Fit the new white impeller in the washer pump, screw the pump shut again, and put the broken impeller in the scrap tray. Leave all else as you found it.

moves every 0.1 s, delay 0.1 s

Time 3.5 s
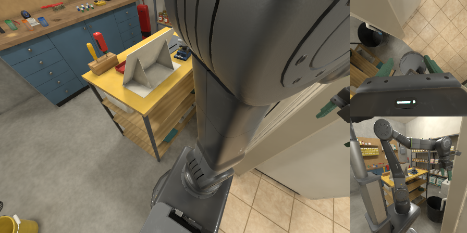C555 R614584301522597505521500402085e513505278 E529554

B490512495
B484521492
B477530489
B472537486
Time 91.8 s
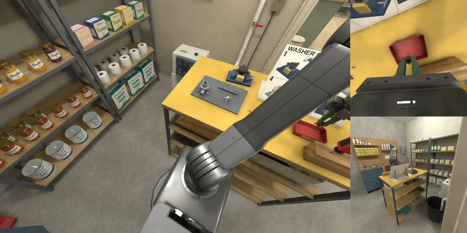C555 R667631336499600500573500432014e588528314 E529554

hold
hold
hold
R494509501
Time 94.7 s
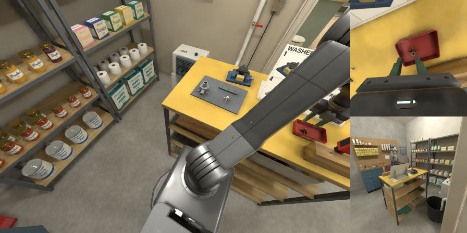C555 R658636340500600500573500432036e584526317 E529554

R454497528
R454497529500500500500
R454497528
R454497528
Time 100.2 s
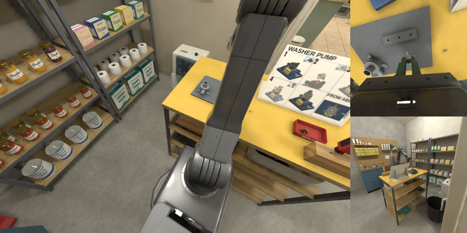C555 R582631398500600500578500437013e544518334 E529554

R526482539500490500500
R525481538501490500500
R525482538501490499500
R526484539501491499500
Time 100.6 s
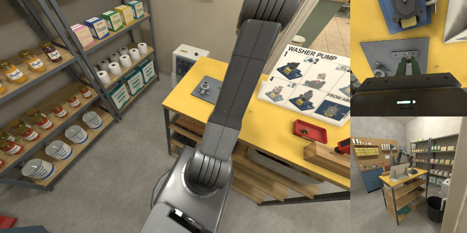C556 R593623416499600500586501449013e550525344 E529554

R526489539500493500500
R525495537500495500500
R521500533501497500500
R515502523
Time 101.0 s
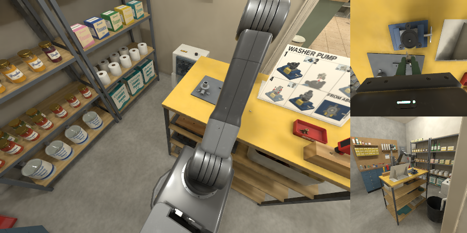C556 R605618433500600499591500459013e557538357 E529554

R509502513
R504500505
R501500501
hold
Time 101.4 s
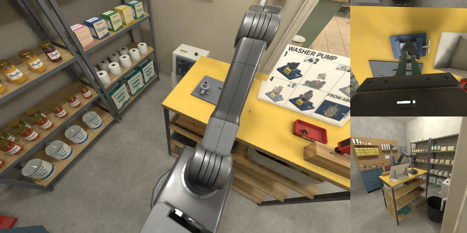C556 R609619440499600500592501460013e560546363 E529554

hold
R500499499500499500500
hold
hold
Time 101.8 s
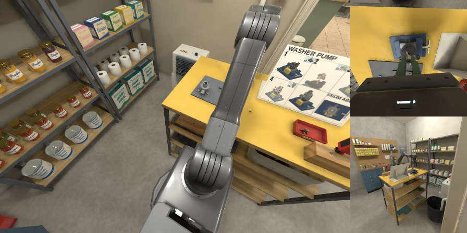C556 R610619440500600500592500461013e560546363 E529554

hold
R499504498
R499508498
R500508499
R500506499
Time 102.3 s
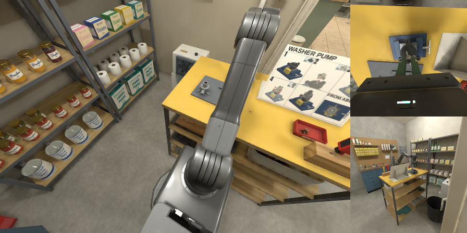C556 R609621440500600500592500461013e560547363 E529554

R499505499
R499504499
hold
R500500499
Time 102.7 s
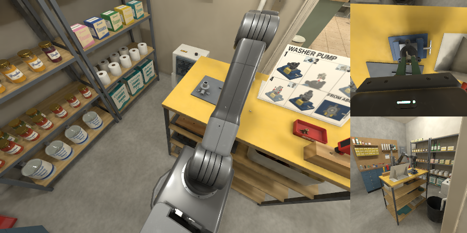C556 R609624440500600500592500461013e560547363 E529554

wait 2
R500503499
R500507499
R500508499
R499507499
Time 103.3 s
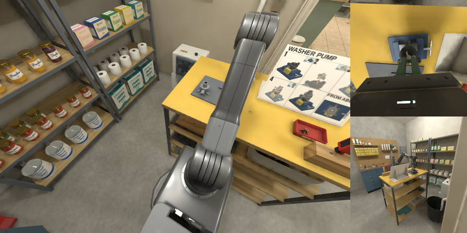C556 R610625440500600500592500461013e560548364 E529554

R499504499
hold
hold
R500502499500500500523
hold
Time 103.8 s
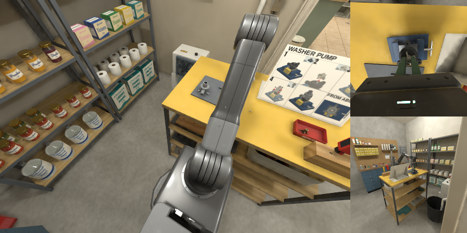C556 R610627440500600500592500461013e560548364 E529554

hold
hold
hold
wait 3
R499489499
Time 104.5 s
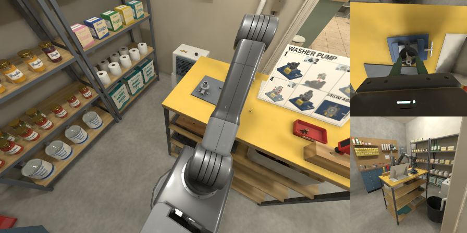C556 R610627440500600500592500461036e560548364 E529554

R499479496499499500490
R496481485495492501500
R494491473491484503500
R493503467489479503500
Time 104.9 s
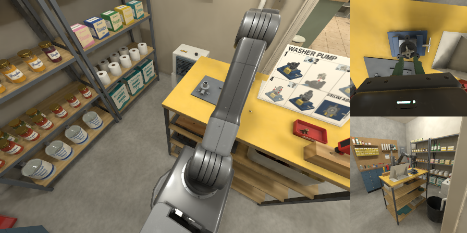C556 R608621436499600495595500469026e560546363 E529554

R493511463488478502500
R493513462487477501500
R494513463486477500500
R494514463486477499500
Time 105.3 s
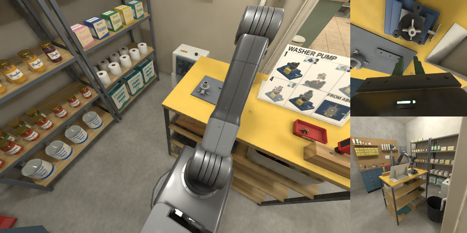C556 R606626420501597476600500503026e558542360 E529554

R494513463487477498500
R495512463487477497500
R496513464487477495500
R496513465488477494500
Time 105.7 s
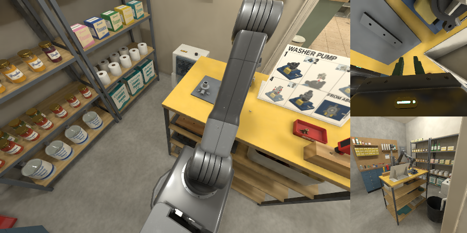C556 R604632404516590460593500538026e554537357 E529554

R496512466489477493500
R496512466490477492500
R496513466490477491500
R497513467491477490500
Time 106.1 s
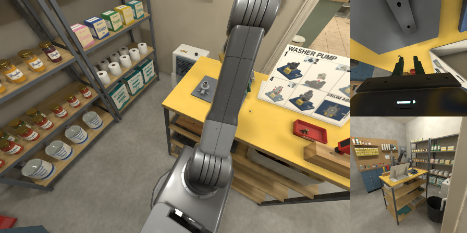C556 R602638389541580456573500568026e547532354 E529554

R498512468492478490500
R497511471493480490500
R497509475495482491500
R498506481497486494500
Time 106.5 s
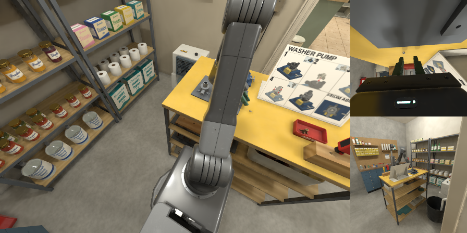C556 R601644376566567465548500588026e543529351 E529554

R499504488498491496500
R499502494
hold
hold
